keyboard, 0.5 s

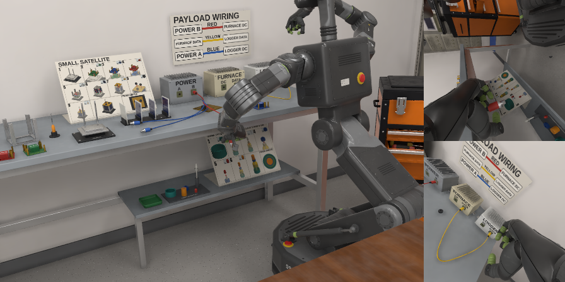R 411 228 2209, 0 100 0, -60 0 80, 19, tips 16 23 107, 17 70 107, 6 43 74, -10 40 66, -21 39 59. L 55 630 1783, -40 62 67, -88 -6 -47, 18, tips 16 -24 106, 17 -71 107, 6 -44 74, -10 -40 66, -21 -39 60. Base. Camera 1341, -1 33 94, 100 4 0

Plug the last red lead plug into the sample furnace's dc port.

L> a3 f2 w5 x1 thumb 0 -1 0 index 0 1 0
